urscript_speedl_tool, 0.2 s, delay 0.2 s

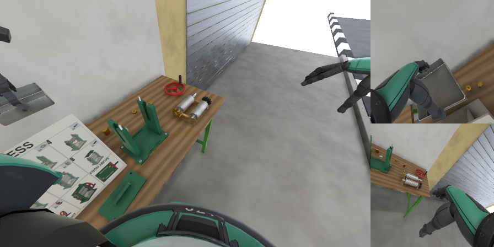R 412 232 302, -18 97 15, -54 -23 81, 96, tips 15 -12 123, 21 106 124, 4 106 125, -13 107 122, -28 104 102. L -524 247 304, 0 100 -2, 79 -1 -61, 96, tips 14 20 118, 21 -116 117, 4 -116 120, -12 -116 116, -28 -109 99. Base. Head 10 48. Camera 573, -1 77 64, 100 1 0

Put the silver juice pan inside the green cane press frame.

speedl(in_tool([0.000, 0.000, 0.000, 0.00, 0.00, 0.00]), a=5) # right
rq_move(0) # right
set_thumb([0.000, 0.000, 0.000]) # right
set_index([0.000, 0.000, 0.000]) # right
set_middle([0.000, 0.000, 0.000]) # right
set_ring([0.000, 0.000, 0.000]) # right
set_little([0.000, 0.000, 0.000]) # right
speedl(in_tool([0.202, 0.006, -0.007, -0.01, -0.02, 0.98]), a=5) # left
rq_move(0) # left
set_thumb([0.006, -0.001, 0.000]) # left
set_index([0.000, 0.000, 0.000]) # left
set_middle([0.000, 0.000, 0.000]) # left
set_ring([0.000, 0.000, 0.000]) # left
set_little([0.000, 0.000, 0.000]) # left
set_base([0.000, 0.000, 0.00])
set_head([0.00, 0.00])
